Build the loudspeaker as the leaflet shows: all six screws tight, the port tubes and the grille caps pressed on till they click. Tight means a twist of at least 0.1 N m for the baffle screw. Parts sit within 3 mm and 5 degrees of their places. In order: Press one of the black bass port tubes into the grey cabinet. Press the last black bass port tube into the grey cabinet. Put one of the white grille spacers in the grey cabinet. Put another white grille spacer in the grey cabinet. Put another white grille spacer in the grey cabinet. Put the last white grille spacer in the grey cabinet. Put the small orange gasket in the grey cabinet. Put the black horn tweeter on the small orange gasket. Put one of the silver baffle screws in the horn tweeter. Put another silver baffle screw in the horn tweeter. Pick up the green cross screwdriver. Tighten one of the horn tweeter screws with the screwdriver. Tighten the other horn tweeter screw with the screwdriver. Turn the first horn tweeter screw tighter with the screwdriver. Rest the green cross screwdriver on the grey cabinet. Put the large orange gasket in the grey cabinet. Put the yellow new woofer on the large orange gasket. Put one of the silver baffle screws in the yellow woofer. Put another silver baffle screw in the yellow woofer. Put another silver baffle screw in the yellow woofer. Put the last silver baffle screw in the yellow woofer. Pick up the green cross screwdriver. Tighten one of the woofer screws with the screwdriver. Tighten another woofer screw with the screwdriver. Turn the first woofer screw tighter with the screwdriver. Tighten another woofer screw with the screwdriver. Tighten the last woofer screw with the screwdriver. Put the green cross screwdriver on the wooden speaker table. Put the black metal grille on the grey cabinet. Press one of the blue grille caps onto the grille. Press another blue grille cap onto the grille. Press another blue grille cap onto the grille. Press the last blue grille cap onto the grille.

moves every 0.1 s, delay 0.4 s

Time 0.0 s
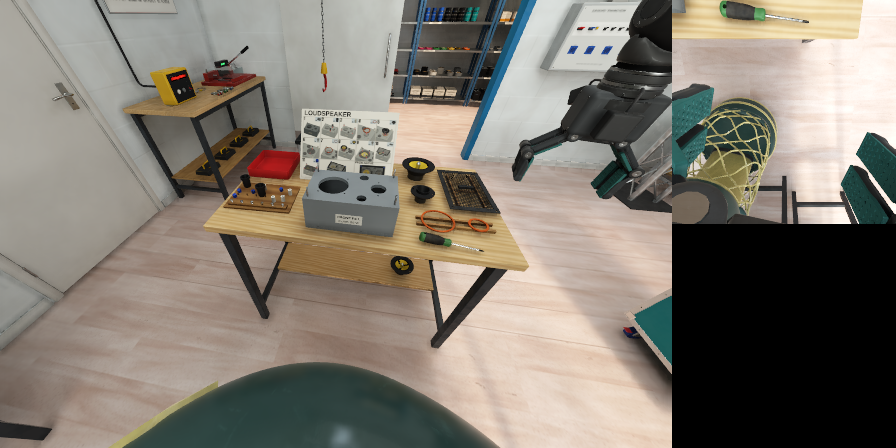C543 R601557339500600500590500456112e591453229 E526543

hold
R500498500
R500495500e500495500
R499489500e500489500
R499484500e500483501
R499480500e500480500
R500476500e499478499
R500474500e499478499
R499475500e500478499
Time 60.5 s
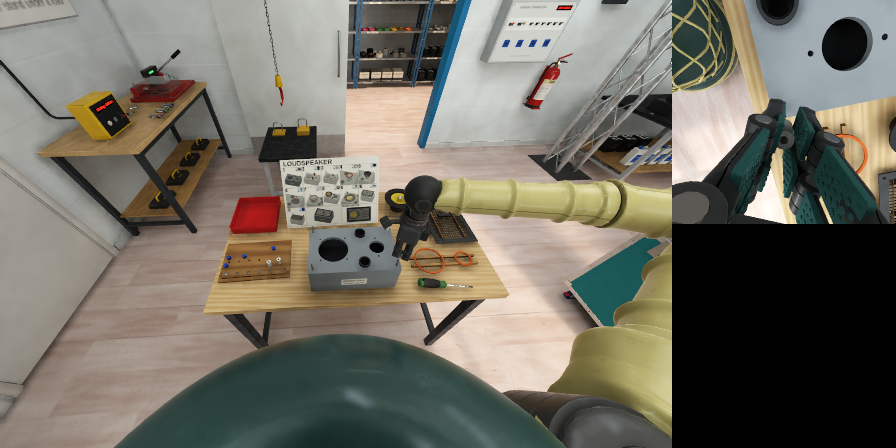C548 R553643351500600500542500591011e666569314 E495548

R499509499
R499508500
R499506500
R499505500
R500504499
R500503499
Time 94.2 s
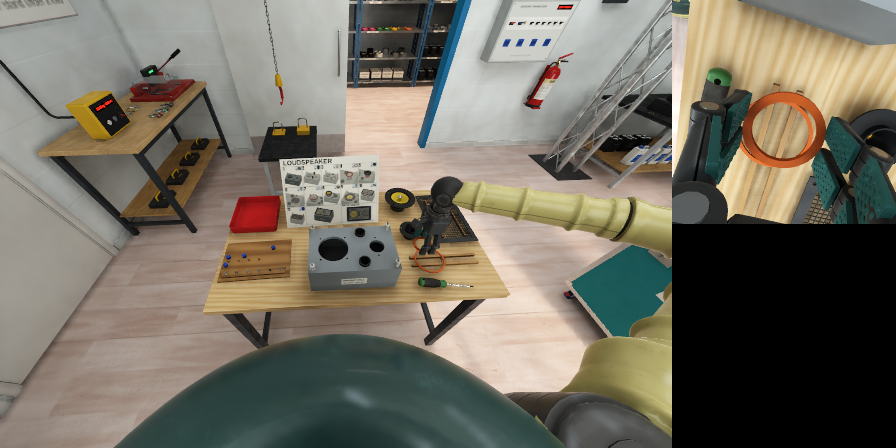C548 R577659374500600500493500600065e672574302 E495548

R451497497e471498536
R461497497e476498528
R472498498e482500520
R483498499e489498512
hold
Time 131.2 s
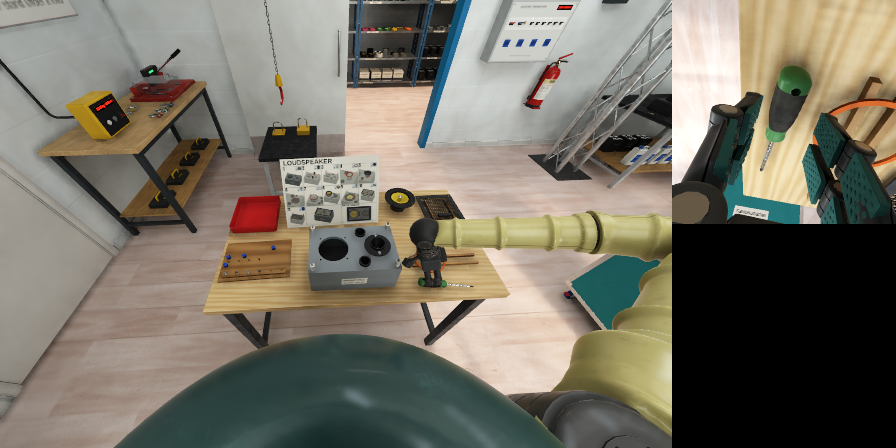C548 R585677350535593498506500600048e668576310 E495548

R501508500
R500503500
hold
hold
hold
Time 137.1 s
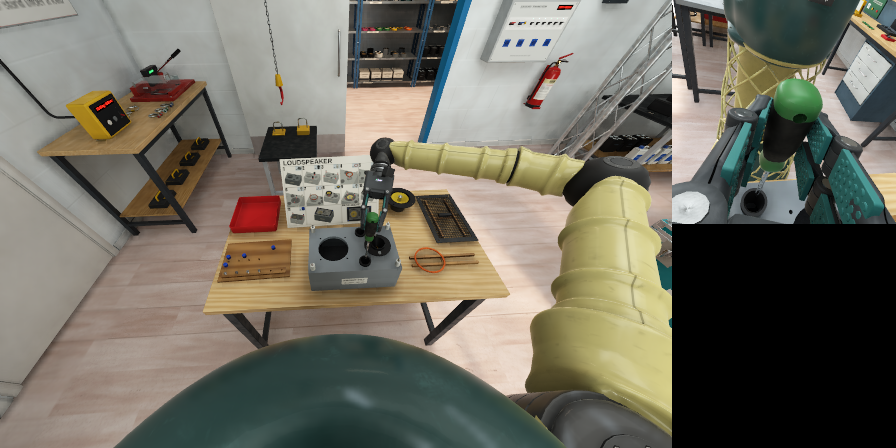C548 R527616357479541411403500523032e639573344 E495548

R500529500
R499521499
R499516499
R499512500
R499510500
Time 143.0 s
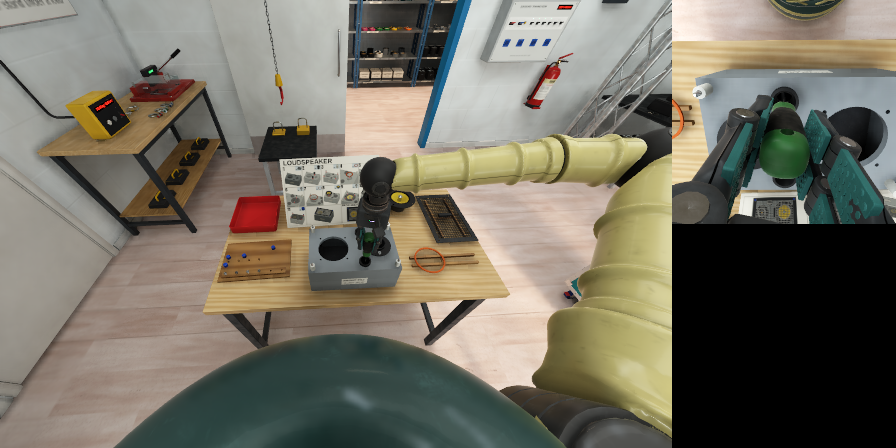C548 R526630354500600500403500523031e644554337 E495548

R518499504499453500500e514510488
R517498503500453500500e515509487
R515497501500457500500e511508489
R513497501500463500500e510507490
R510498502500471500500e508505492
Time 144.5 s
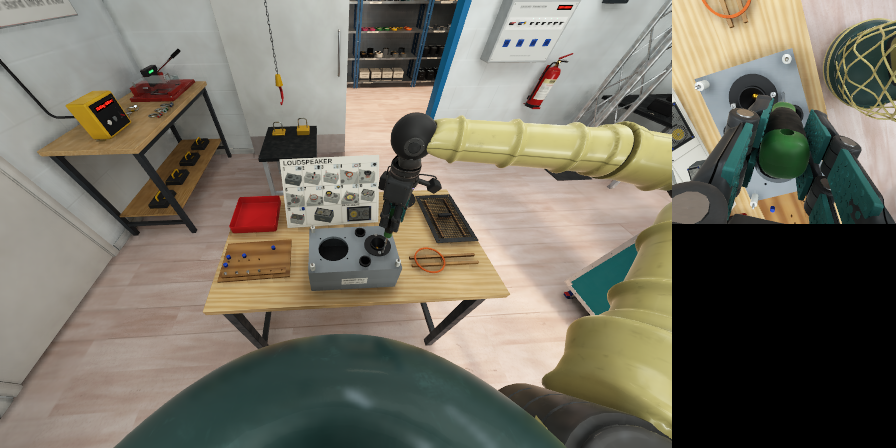C548 R540611356500600500451500413031e656553324 E495548

R500505499
R500504499501504500500
R499503500500523500500e501503500
R498503500500541500500
R498503499500549500500
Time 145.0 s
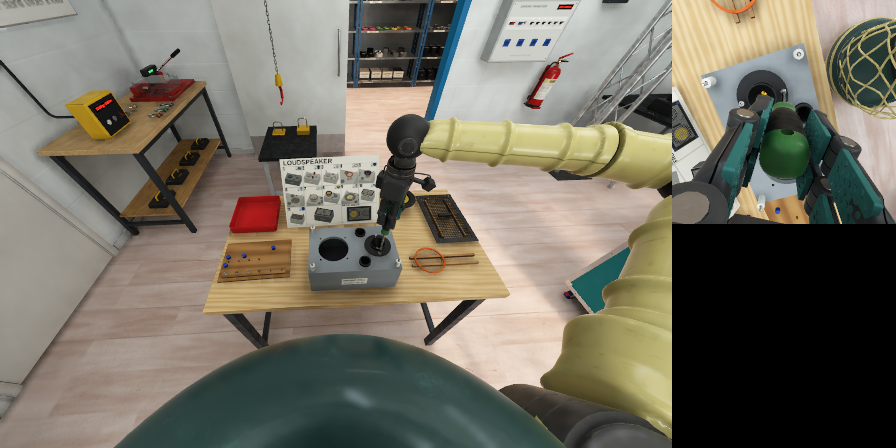C548 R539614361500600499451500413031e654553326 E495548

R498503499501551500500e499497500
R497503499501551500500
R497503500500551501500e499497500
R498503501500552501500
R498503501500552501500e499498500
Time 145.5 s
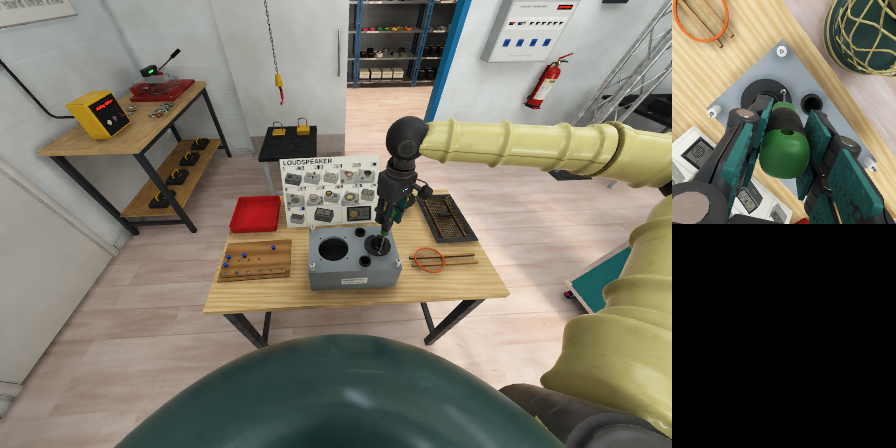C548 R539615360500600500415500447031e654552326 E495548

R498502501500551501500
R498502501501552501500e500498499
R498502501501553501500
R498502501501553501500e499496499
R498502502501553500500e499499501
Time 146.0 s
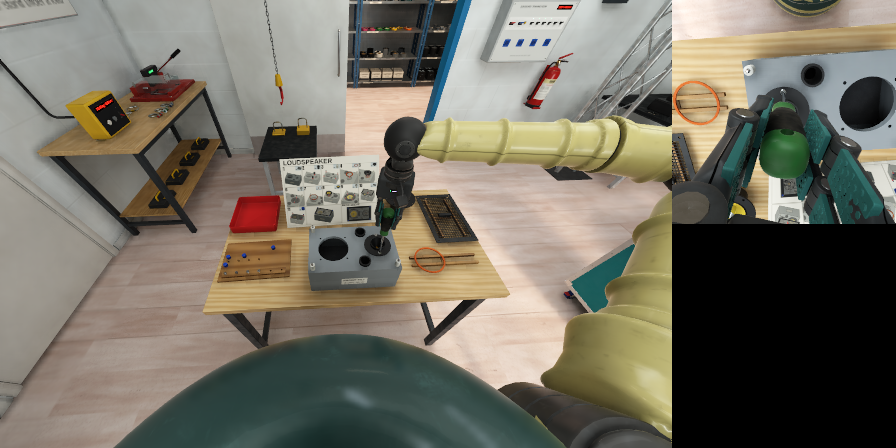C548 R538615361501600500408501538031e653549327 E495548

R499502502500553500500
R500502502500554501500
R501502501501554501500e501496497
R500502501501553500500
R500502501500553500500e500497499
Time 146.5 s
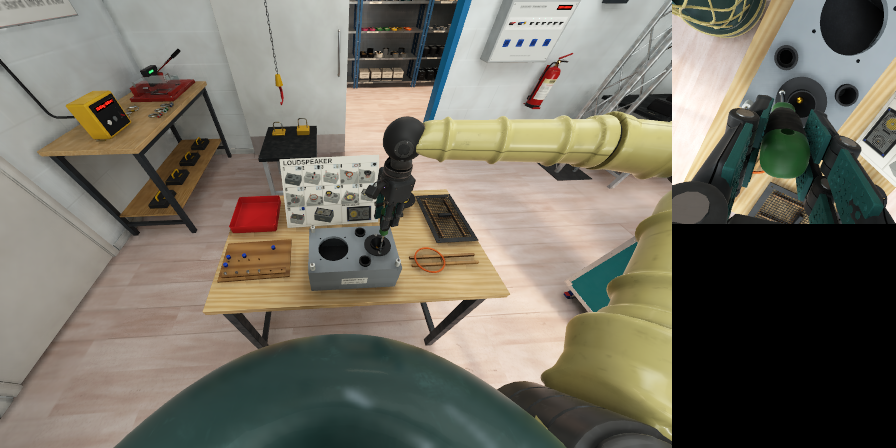C548 R537615361501600500470500595031e652547327 E495548

R500502501500554500500
R501502500500554501500e501498497
R501502500501553501500
R501502499501553501500e503497496
R501502499500554501500
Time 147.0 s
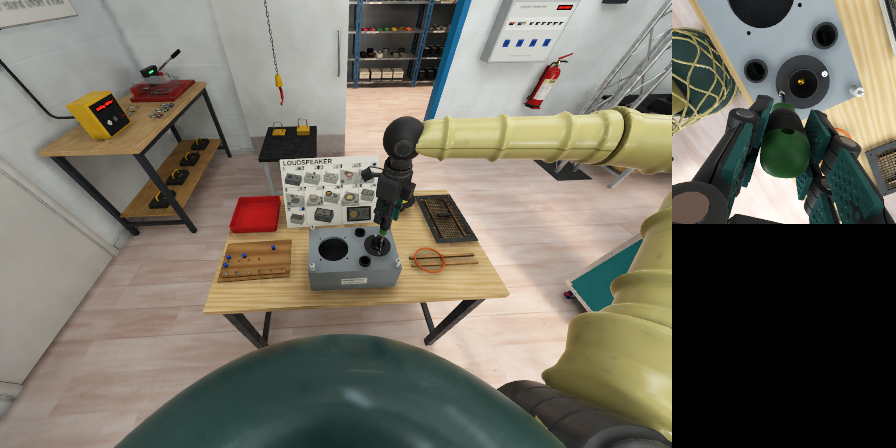C548 R538615362501600500563500578031e651544326 E495548

R500502499500554501500e502498497
R500502499500553501500
R500502499501553501500e502496496
R500502499501553501500
R500502498501552501500e502496496
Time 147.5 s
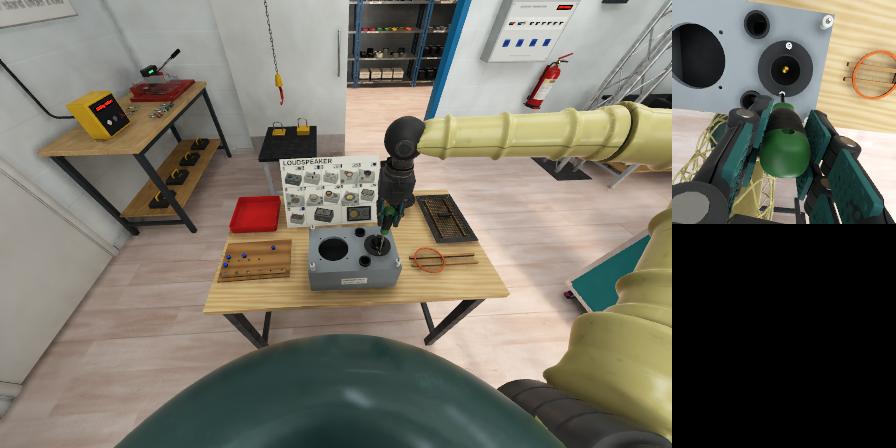C548 R539615362501600500598499481031e651540325 E495548

R499502498501548501500
R499502499501530501500
R499502500501512501500
R500501500
hold
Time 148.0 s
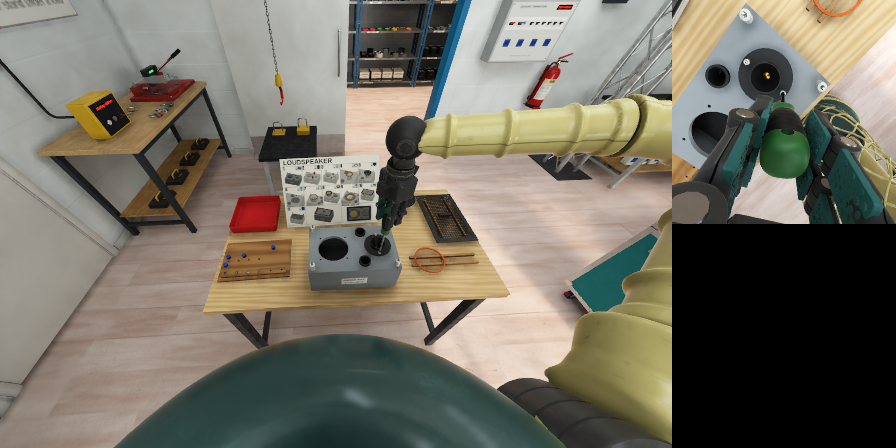C548 R539615361501600499539499408031e651537324 E495548

R500501501500496500500e503505500
R499499501500481500500e501507502
R499496501500465500500
R499496501501454500500e501505501
R499497501501449500500e502507501
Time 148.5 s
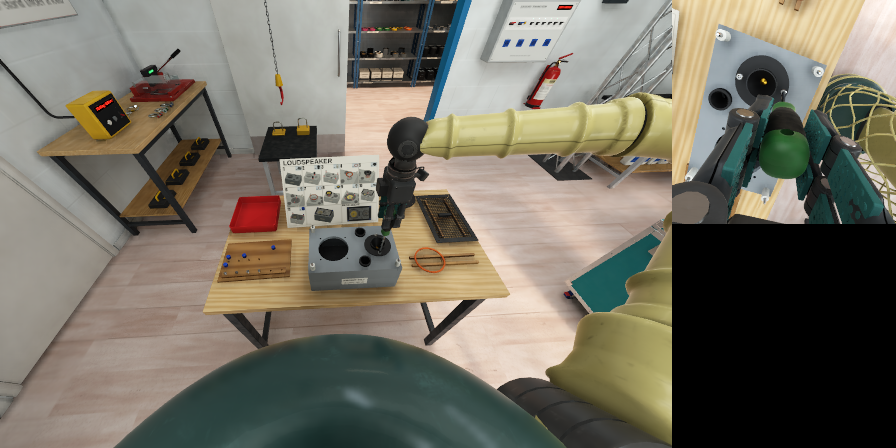C548 R539615361500600500512500401031e652536323 E495548

R499500501500448500500
R498500502499448500500e500506503
R498500501500448500500
R497500500500447500500e500506503
R497499500500447500500
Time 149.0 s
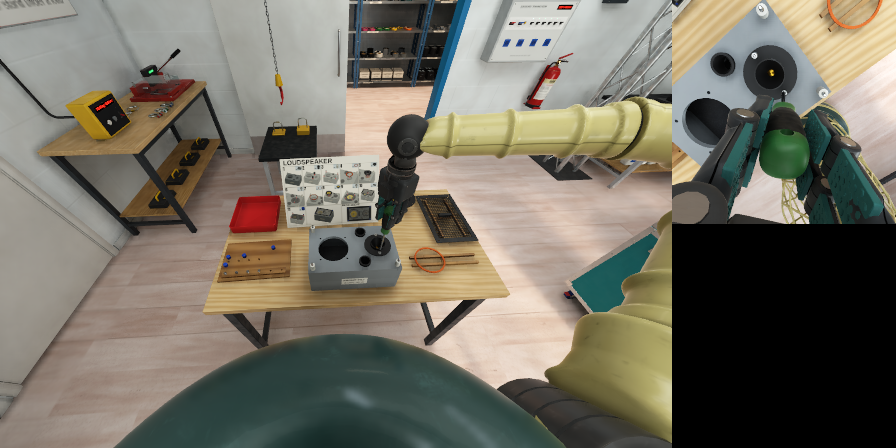C548 R539614361500600500562500422031e652539323 E495548

R497500500500448500500e500507503
R499500499500448500500
R499500499500448500500e500507502
R498499499500448500500
R497500499500447500500e499507503
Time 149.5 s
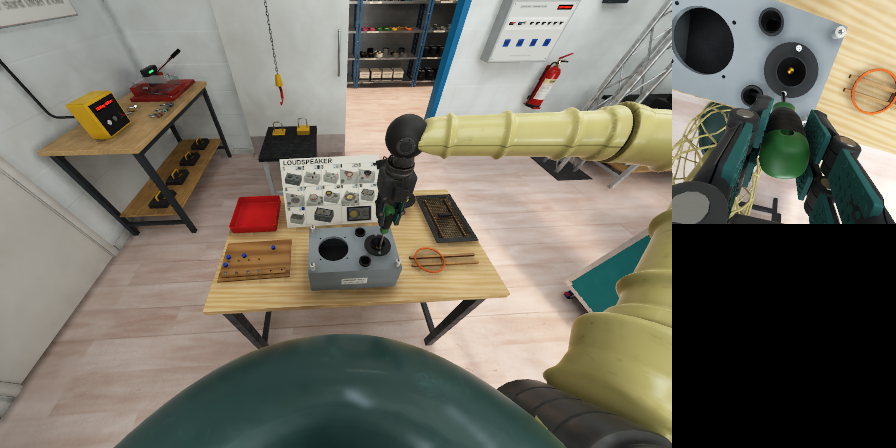C548 R538614362500600500600500508031e652542325 E495548

R498500498500447500500
R499500498500448500500e500508502
R500499498500448500500
R499500498500447500500e501506501
R499500498500447500500
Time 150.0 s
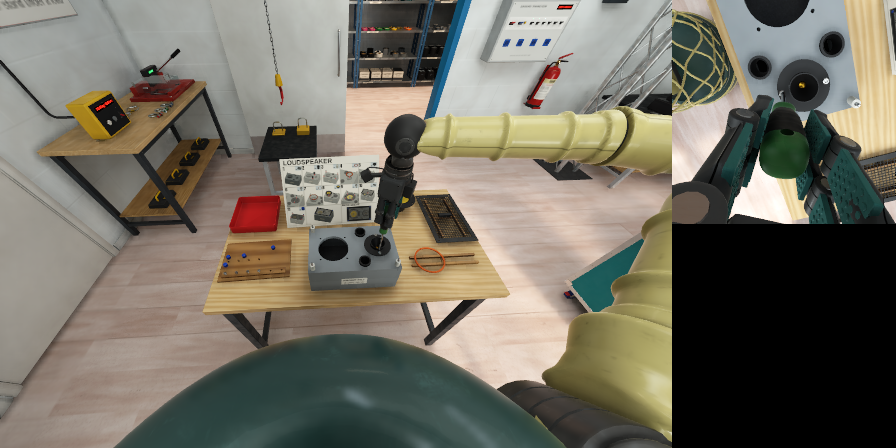C548 R538614362500600500550500587030e652545326 E495548

R500500498500448500500e502507500
R501500498500448500500
R501500498500448500500e500508501
R501500499500447500500
R501500499500447500500e502505499
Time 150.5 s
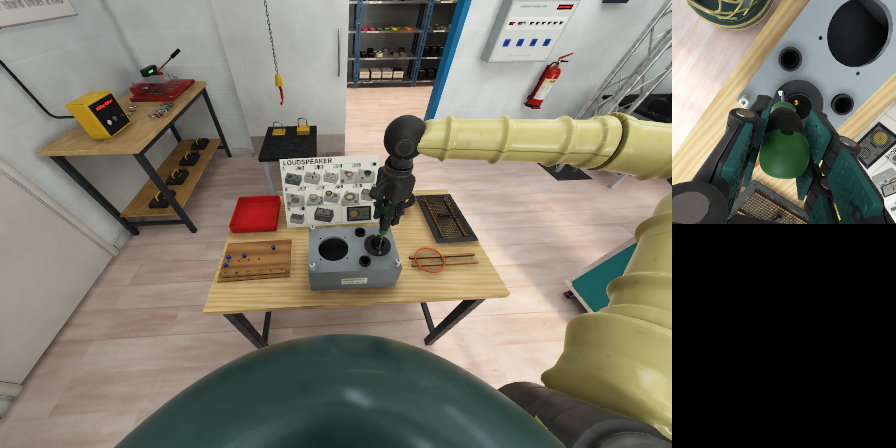C548 R537614361500600500447500585030e652548326 E495548

R501500500500451500500
R501500500500470500500e501506500
R500501500500489500500
R499503500
R499503500500503500500
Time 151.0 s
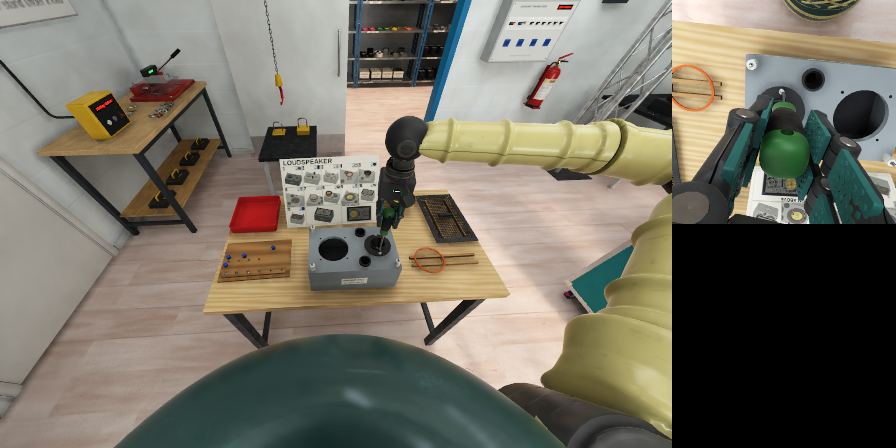C548 R538614360500600500401500513030e654551326 E495548

R498503500500522500500
R498503500500541501500e498497500
R498503500500550501500
R498502501500552501500e501498499
R497502501500552501500
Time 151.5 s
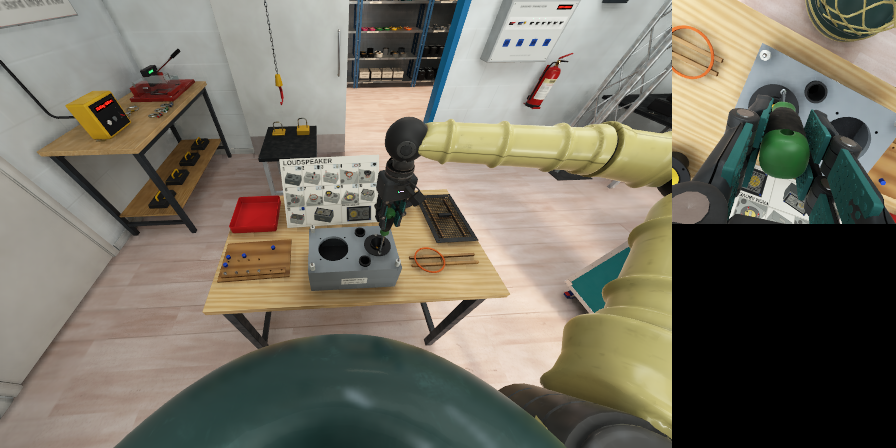C548 R538615360501600500403501477031e653552327 E495548

R497502501500552501500e499497500
R498502501501552501500
R498502501501552500500e501496499
R499502502501552500500
R499502502500552500500e500499500
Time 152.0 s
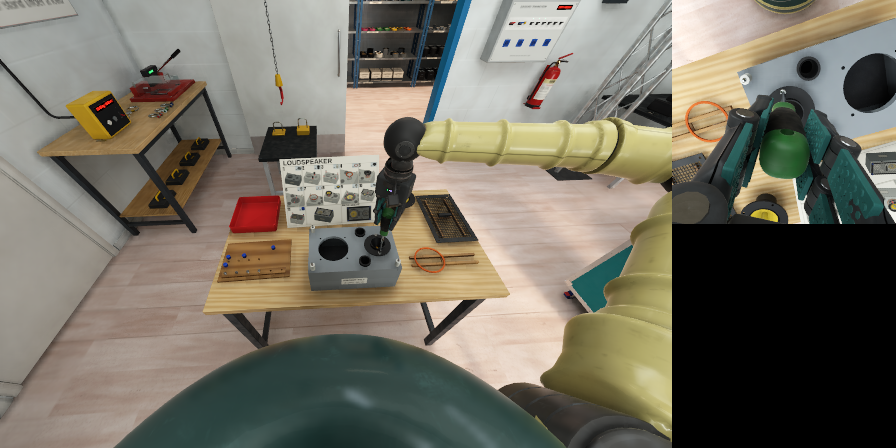C548 R538615361501600500419501559031e653550327 E495548

R500502502501552501500
R500502501501552500500
R500502501501552500500e500497499
R500502501500552500500
R501502501500552501500
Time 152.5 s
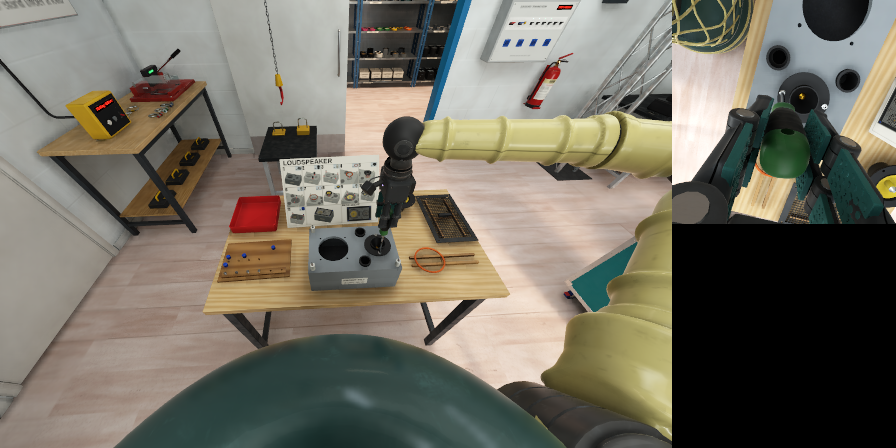C548 R537615362501600499502500600031e652547327 E495548

R501502500500552501500e501496497
R500502499501552501500
R500502500500552501500e500498498
R500502500500552501500
R500502499500552501500e502498497
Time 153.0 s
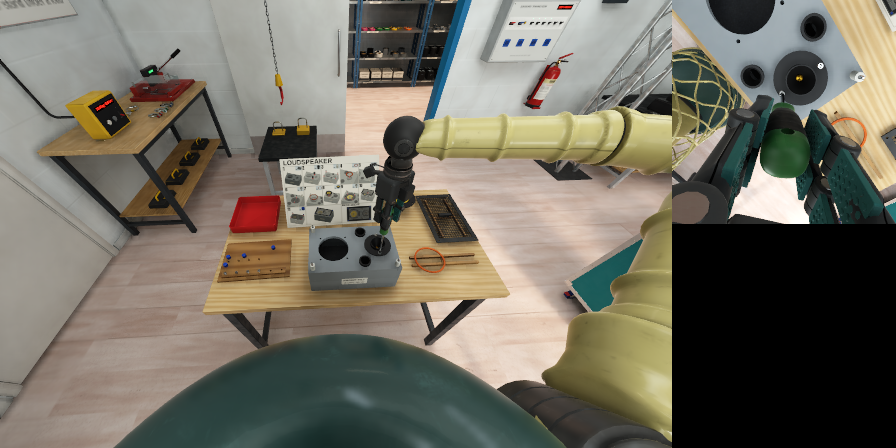C548 R538615362501600500582500557031e652544326 E495548

R500502499501552501500
R500502499501552501500e504498496
R500502499501552501500
R500502498501552501500e502496496
R499502498501552501500
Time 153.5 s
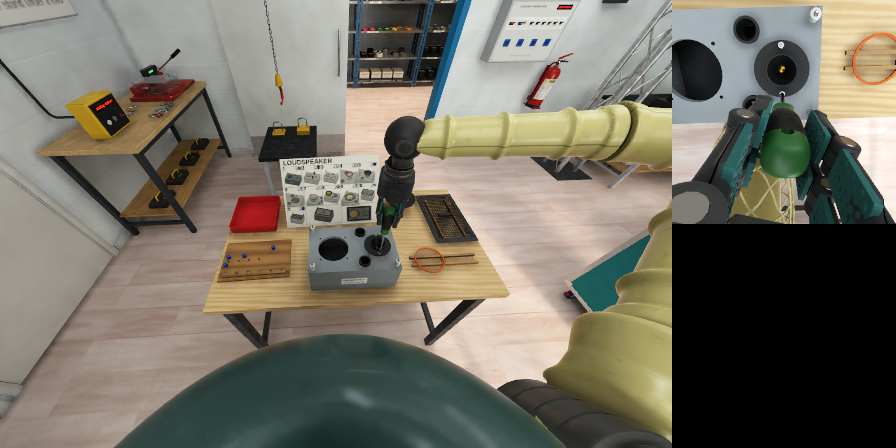C548 R539615362502600500594498466031e651541325 E495548

R499502499501537501500e502498497
R500502500501516501500
hold
hold
R499499501501483500500
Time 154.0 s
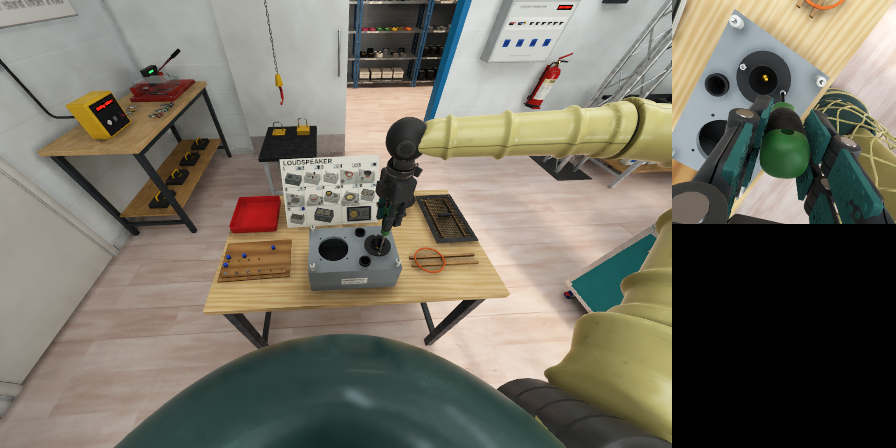C548 R539615361501600499527499404031e651538324 E495548

R499496501501464500500e501504500
R499496502500453500500e503507501
R499498501500449500500e503506501
R499500501500448500500
R498500501500448500500e500508503
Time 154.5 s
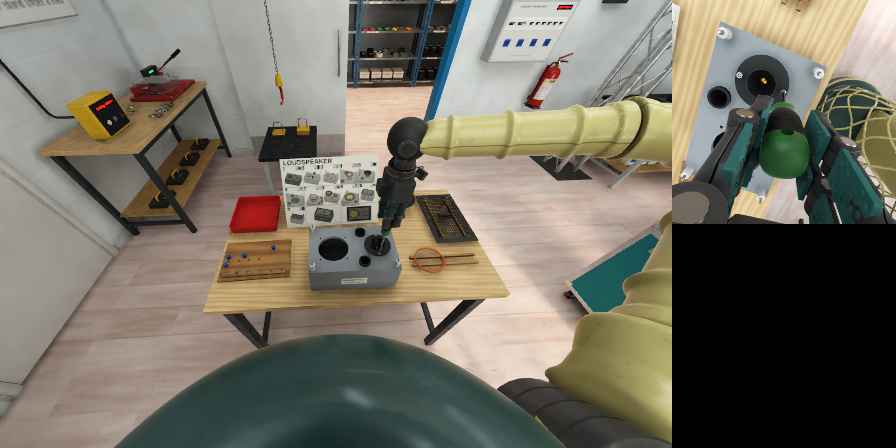C548 R539615361500600499523499403031e652538323 E495548

R497499501500447500500
R497500500500447500500e499506503
R497499500500448500500
R498500500499448500500e500507503
R498500500499447500500
